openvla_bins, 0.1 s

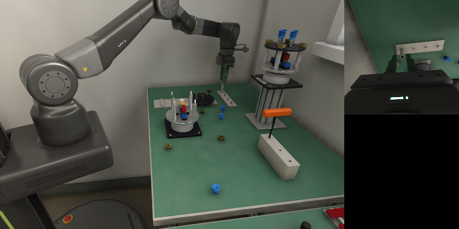R 260 -182 1009, 1 86 51, 11 50 -86, 26. Base. Camera 1259, -1 -86 -51

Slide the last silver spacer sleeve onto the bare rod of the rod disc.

128 133 130 128 128 128 60 128 128 128
